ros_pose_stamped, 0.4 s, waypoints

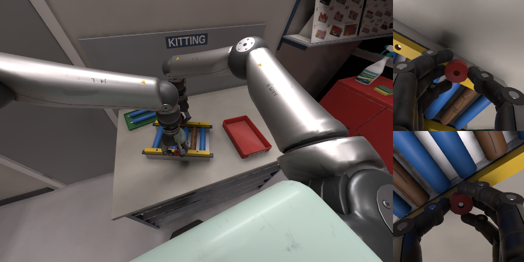R 656 -172 954, 0 -1 -100, 83 56 0, 24, tips 0 -18 144, 23 7 142, 0 24 147, -23 9 143. L 448 -76 979, 0 0 -100, -2 100 0, 25, tips 0 20 145, 23 -15 146, 0 -23 148, -23 -15 146. Base. Head -23 49. Camera 126 -33 1479, 60 -26 -75, -40 -92 0
right_pose: {position: {x: 0.6555, y: -0.1720, z: 0.9541}, orientation: {x: 0.469, y: 0.883, z: -0.003, w: 0.000}}
right_gripper: {position: 0.0243}
right_thumb: {thumb_x: 0.0000, thumb_y: -0.0183, thumb_z: 0.1439}
right_index: {index_x: 0.0230, index_y: 0.0075, index_z: 0.1423}
right_middle: {middle_x: 0.0000, middle_y: 0.0237, middle_z: 0.1471}
right_ring: {ring_x: -0.0230, ring_y: 0.0091, ring_z: 0.1427}
left_pose: {position: {x: 0.4482, y: -0.0756, z: 0.9792}, orientation: {x: -0.008, y: 1.000, z: 0.001, w: 0.001}}
left_gripper: {position: 0.0252}
left_thumb: {thumb_x: 0.0000, thumb_y: 0.0199, thumb_z: 0.1453}
left_index: {index_x: 0.0230, index_y: -0.0152, index_z: 0.1456}
left_middle: {middle_x: 0.0000, middle_y: -0.0229, middle_z: 0.1476}
left_ring: {ring_x: -0.0230, ring_y: -0.0147, ring_z: 0.1456}
base: {forward: 0.0000, left: 0.0000, turn_left: 0.000}
head: {pan: -0.408, tilt: 0.851}

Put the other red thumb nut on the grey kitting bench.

right_pose: {position: {x: 0.6583, y: -0.1718, z: 0.9549}, orientation: {x: 0.022, y: 1.000, z: -0.002, w: 0.000}}
right_gripper: {position: 0.0094}
right_thumb: {thumb_x: 0.0000, thumb_y: -0.0069, thumb_z: 0.1400}
right_index: {index_x: 0.0230, index_y: 0.0112, index_z: 0.1440}
right_middle: {middle_x: 0.0000, middle_y: 0.0107, middle_z: 0.1436}
right_ring: {ring_x: -0.0230, ring_y: 0.0126, ring_z: 0.1443}
left_pose: {position: {x: 0.4281, y: -0.0711, z: 0.9594}, orientation: {x: 0.336, y: 0.942, z: 0.001, w: 0.000}}
left_gripper: {position: 0.0104}
left_thumb: {thumb_x: 0.0000, thumb_y: 0.0169, thumb_z: 0.1437}
left_index: {index_x: 0.0230, index_y: -0.0164, index_z: 0.1456}
left_middle: {middle_x: 0.0000, middle_y: -0.0146, middle_z: 0.1447}
left_ring: {ring_x: -0.0230, ring_y: -0.0167, ring_z: 0.1456}
base: {forward: 0.0002, left: 0.0000, turn_left: 0.001}
